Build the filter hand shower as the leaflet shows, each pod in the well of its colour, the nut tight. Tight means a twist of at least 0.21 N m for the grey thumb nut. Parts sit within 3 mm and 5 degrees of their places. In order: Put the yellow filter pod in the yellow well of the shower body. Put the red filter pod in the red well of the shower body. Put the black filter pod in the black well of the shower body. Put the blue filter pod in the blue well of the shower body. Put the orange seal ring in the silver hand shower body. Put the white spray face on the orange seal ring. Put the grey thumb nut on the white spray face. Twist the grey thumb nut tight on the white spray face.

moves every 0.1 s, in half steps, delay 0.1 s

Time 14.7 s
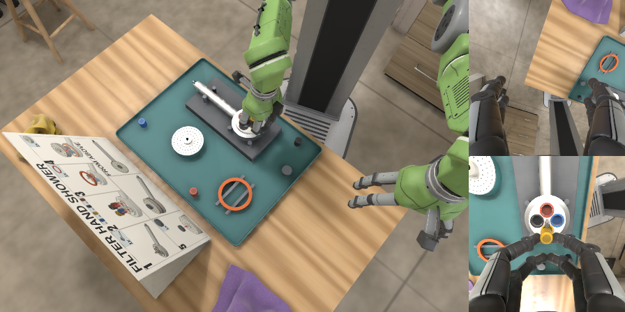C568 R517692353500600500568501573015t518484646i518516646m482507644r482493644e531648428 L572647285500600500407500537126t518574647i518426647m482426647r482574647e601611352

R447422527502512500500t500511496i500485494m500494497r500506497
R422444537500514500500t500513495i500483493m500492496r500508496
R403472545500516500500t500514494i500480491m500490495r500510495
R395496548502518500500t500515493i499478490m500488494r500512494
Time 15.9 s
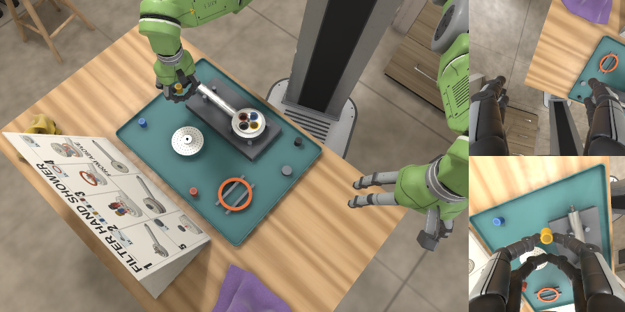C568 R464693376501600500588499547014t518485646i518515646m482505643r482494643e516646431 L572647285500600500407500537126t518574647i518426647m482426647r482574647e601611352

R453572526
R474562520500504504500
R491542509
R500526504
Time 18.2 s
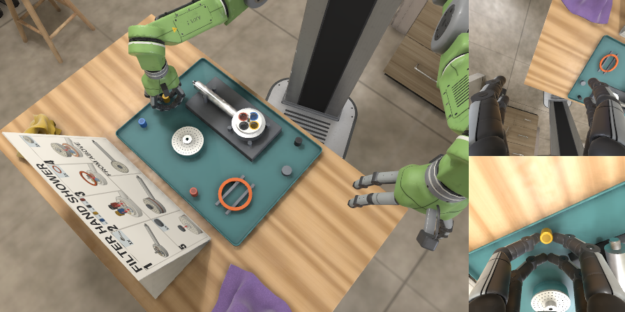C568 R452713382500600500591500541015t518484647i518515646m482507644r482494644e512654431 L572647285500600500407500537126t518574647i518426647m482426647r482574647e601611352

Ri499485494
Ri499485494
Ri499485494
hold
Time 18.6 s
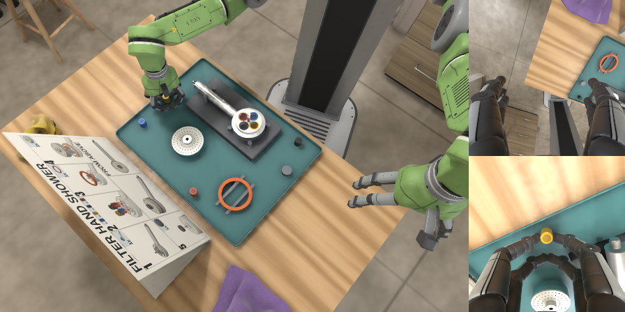C568 R452713382500600500591500541014t518485646i518515646m482506643r482494643e512654431 L572647285500600500407500537126t518574647i518426647m482426647r482574647e601611352

Rt500508497i499489496m500496498r500504498
R502498502498502500500t500503499i500496499m500499500r500501500
R502498502498504500500t500499500i500501500m500501500r500499500
Rt500499500i500501500m500501500r500499500
Rt500498500i500502500m500502500r500498500
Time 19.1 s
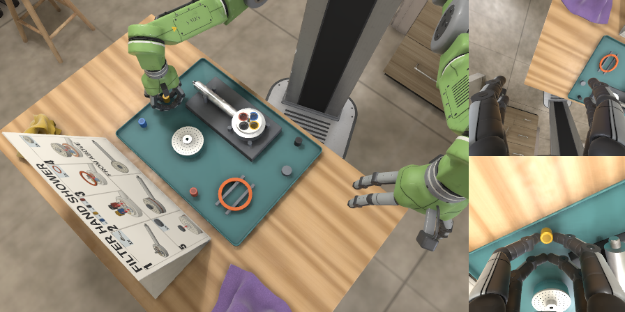C568 R453713382500600500592500540016t518484647i518516647m482507643r482493644e513654432 L572647285500600500407500537126t518574647i518426647m482426647r482574647e601611352

Rt500498500i500502500m500502500r500497500
Rt500494500i500505500m500508501r500492501
Rt500494500i500506500m500512502r500488502
Rm500512503r500488503
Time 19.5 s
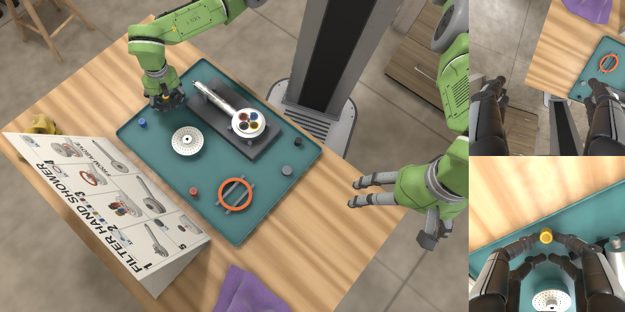C568 R453713382500600500592500539022t518481647i518519647m482510643r482490644e513654432 L572647285500600500407500537126t518574647i518426647m482426647r482574647e601611352

R502492502m500509502r500491502
R502486502
R502482500r500497501
R502480500r500498500
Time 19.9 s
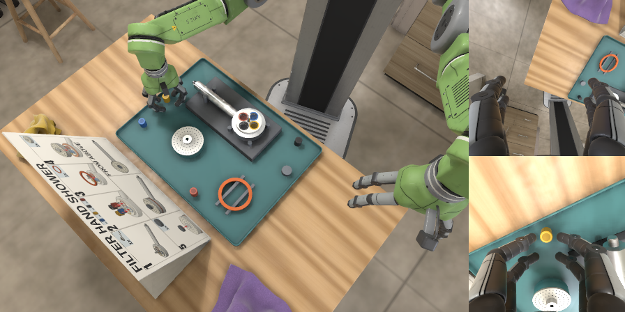C568 R452713382500600500592500540031t518476647i518524647m482522646r482479646e513654432 L572647285500600500407500537126t518574647i518426647m482426647r482574647e601611352

R502482500
R500486502r500499500
R500492502m500501500
hold
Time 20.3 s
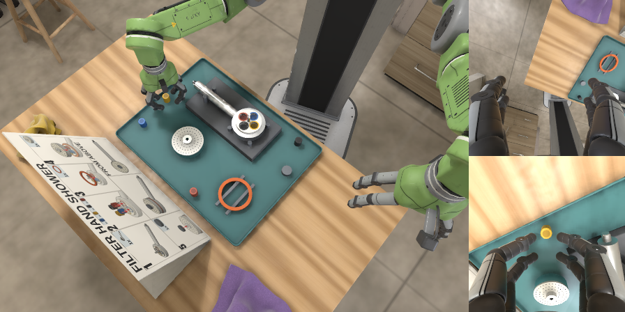C568 R453709382500600499592500539032t518476647i518524647m482523646r482476646e513653432 L572647285500600500407500537126t518574647i518426647m482426647r482574647e601611352

R502498500
hold
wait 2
R504486502500492500500
R506478503500480500500
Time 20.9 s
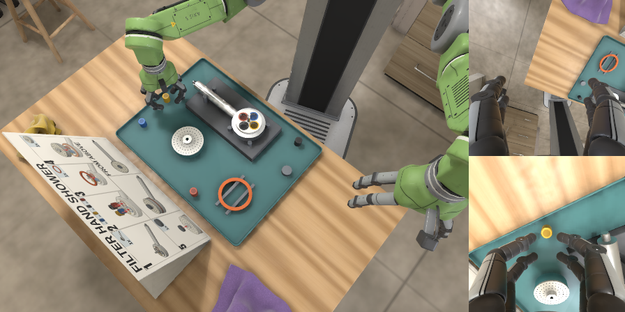C568 R452709382500600500592500539032t518476647i518524647m482524646r482476647e512652431 L572647285500600500407500537126t518574647i518426647m482426647r482574647e601611352

R510484505500464500500
R509498507502454500500
R508506505500466500500
R504510500
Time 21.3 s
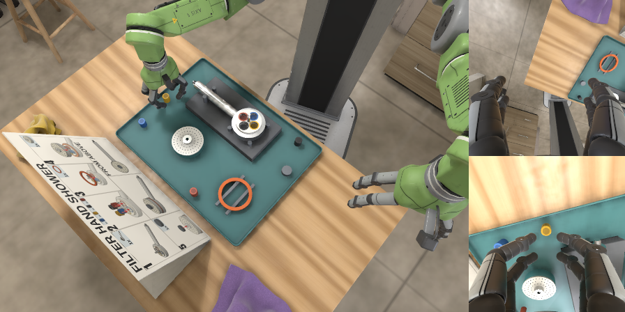C568 R454706382500600500583500556032t518476647i518524647m482524646r482476647e513651432 L572647285500600500407500537126t518574647i518426647m482426647r482574647e601611352

R502508502
R502504502
hold
hold
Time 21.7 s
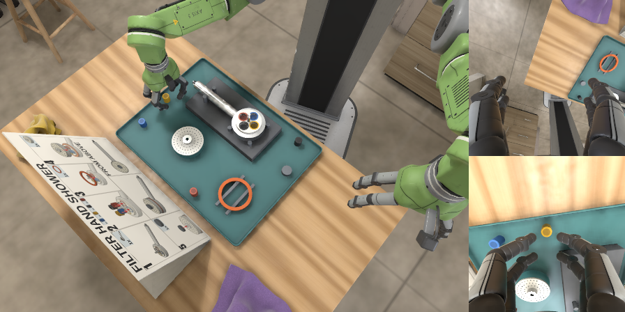C568 R454708383500600500576500565032t518476647i518524647m482524646r482476647e514652432 L572647285500600500407500537126t518574647i518426647m482426647r482574647e601611352

hold
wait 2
R500508504
R497518506
R497522506
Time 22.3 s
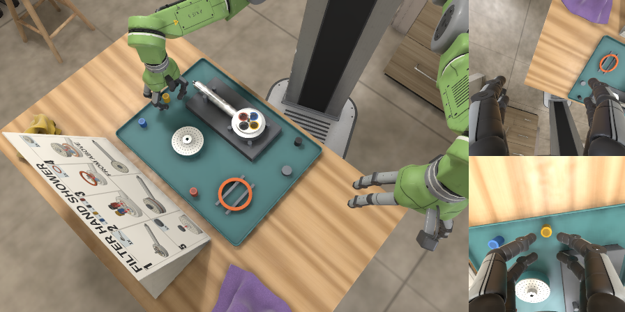C568 R454709383500600500577500564032t518476647i518524647m482524646r482476647e514652432 L572647285500600500407500537126t518574647i518426647m482426647r482574647e601611352

R500518504t500503500i500497500m500498500r500503500
R502510502t500509500i500492500m500492500r500508500
R500502502t500512500i500488500m500489500r500512500
R500500502t500506500i500490500m500489500r500510500
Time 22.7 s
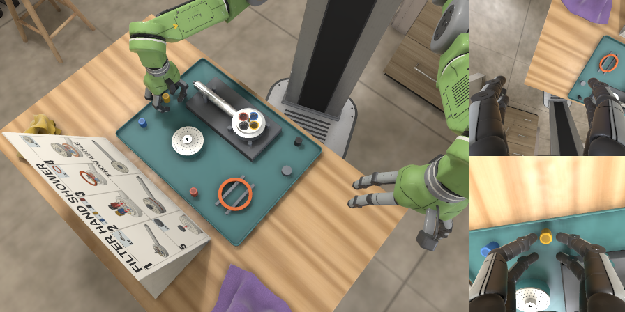C568 R454713383501600500577500564026t518479647i518521647m482522646r482479647e514653433 L572647285500600500407500537126t518574647i518426647m482426647r482574647e601611352

Rt500501500i500499500m500496500r500505500
Rt500503499i500497499
Rt500510496i500488495m500493497r500508496
Rt500516494i500480492m500484493r500517492
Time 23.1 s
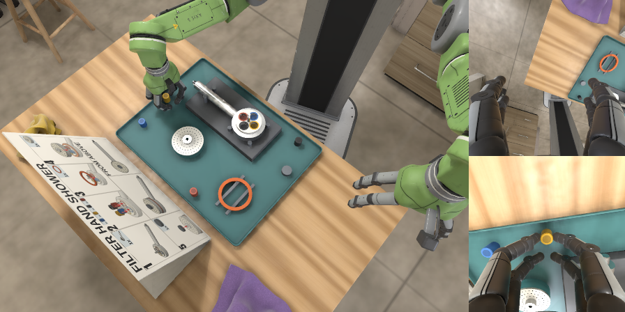C568 R453713383500600500577500564017t518484647i518517647m482513646r482487647e514653433 L572647285500600500407500537126t518574647i518426647m482426647r482574647e601611352

Rt500519492i500474488m500480490r500521489
R504496500r500515492
R508478501i500474488m500486493
R516458498
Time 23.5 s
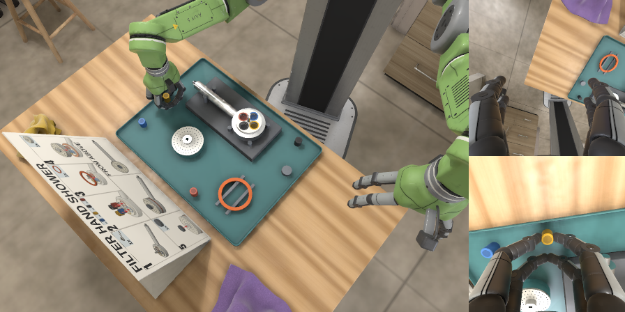C568 R453713383500600500577500564014t518486647i518516647m482506643r482495643e514653433 L572647285500600500407500537126t518574647i518426647m482426647r482574647e601611352

R538438483500498500500
R559428471
R570420462502496500500
R578422459502494500500
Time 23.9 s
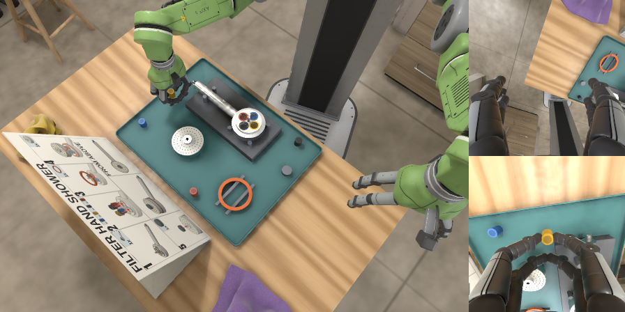C568 R460701380500600499576501565014t518486647i518516647m482506643r482495643e517650433 L572647285500600500407500537126t518574647i518426647m482426647r482574647e601611352

R586428460500494498500
R594434463500496498500
R596438465500496498500
R598444463500494498500
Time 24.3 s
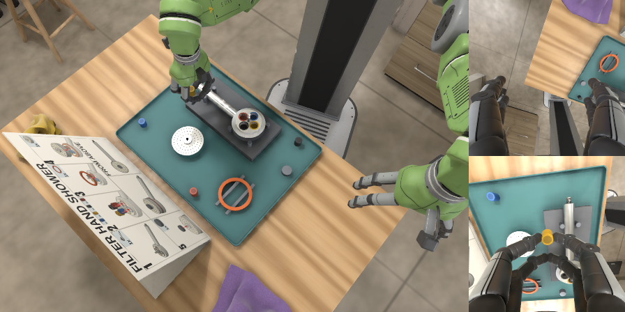C568 R478686371499600500574501568014t518486647i518516647m482506643r482495643e522645432 L572647285500600500407500537126t518574647i518426647m482426647r482574647e601611352

R598456457500494498500
R601474451500494498500
R603496451500494498500
R599518455e518504478
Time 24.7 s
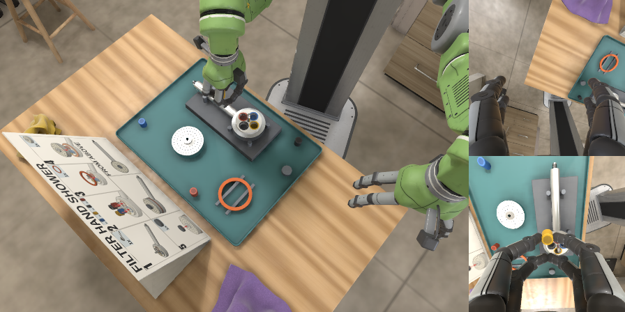C568 R498677362499600500571501571014t518486647i518516647m482506643r482495643e527640430 L572647285500600500407500537126t518574647i518426647m482426647r482574647e600611352

R580546463500496498500e515510487
R557568473
R531572487498498498500
R512562497
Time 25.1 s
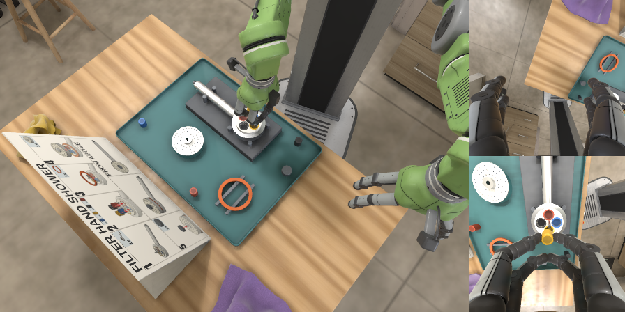C568 R515686354499600501569500573014t518487647i518516647m482506643r482495643e530643427 L572648285500600500407500537126t518574647i518426647m482426647r482574647e601611352

R502544502
R502526502
R502510502
R502502502
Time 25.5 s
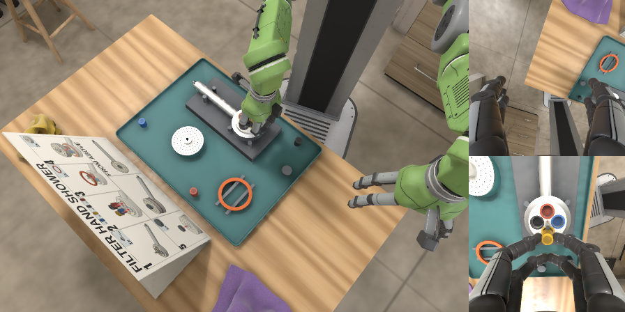C568 R517696353500600500568500573014t518487647i518516647m482506643r482495643e531648428 L572647285500600500407500537126t518574647i518426647m482426647r482574647e601611352

R502502502
hold
hold
hold
